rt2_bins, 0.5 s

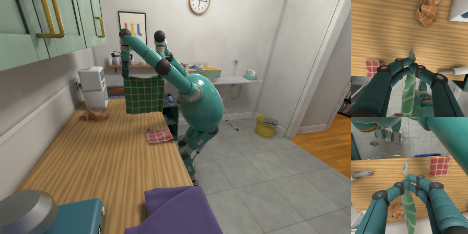R 303 228 1208, -2 9 -100, -22 97 9, 0, tips 0 -8 145, 12 4 146, -12 3 147. L 530 278 1210, 10 2 -99, 22 -98 0, 0, tips 0 9 145, 12 -2 147, -12 -4 146. Base. Camera 257 1335 1433, -5 -89 -44, -100 4 3

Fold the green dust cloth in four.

0 126 123 111 126 129 125 255 128 128 128 128 128 128 128 128 128 131 125 111 128 128 128 255 128 128 128 128 128 128 128 128 128 128 128 128
